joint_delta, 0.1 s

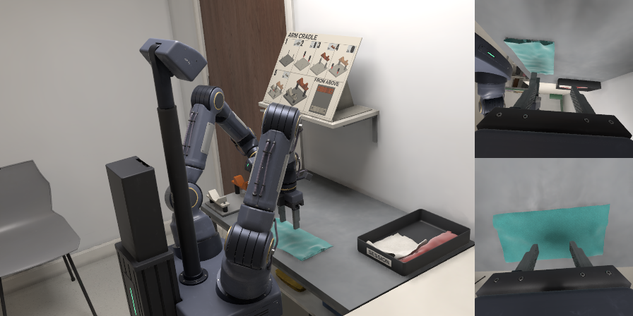R joints -41 39 0 106 -20 49 53, 360 35 68, 0 0 -100, 5 -100 0, 61. L joints -9 31 -43 100 49 83 39, 429 208 135, 0 -81 -59, 100 0 0, 66. Torso joints 430. Base. Camera -540 -1269 913, 46 82 -35, 85 -52 -11

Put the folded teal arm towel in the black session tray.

R499517496506496477506500 B500500500
